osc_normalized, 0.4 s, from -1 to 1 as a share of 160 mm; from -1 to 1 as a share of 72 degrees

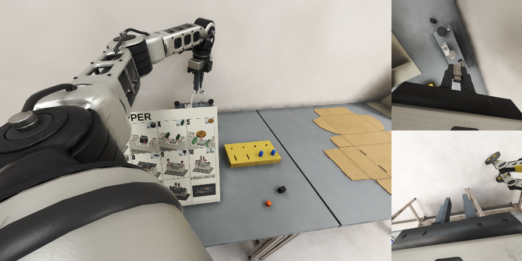R 460 -421 232, 0 0 -100, -88 48 0, 28. L 484 557 203, -4 9 -99, 93 37 0, 17. Base. Head 52 41. Camera 92 66 502, 46 59 -66, 79 -61 0

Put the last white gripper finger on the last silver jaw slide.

[0.000, 0.000, 0.000, 0.000, 0.000, 0.000, 0.49, 0.004, -0.013, -0.124, 0.002, 0.001, 0.385, 1.00, 0.000, 0.000, 0.000, 0.000, 0.000]
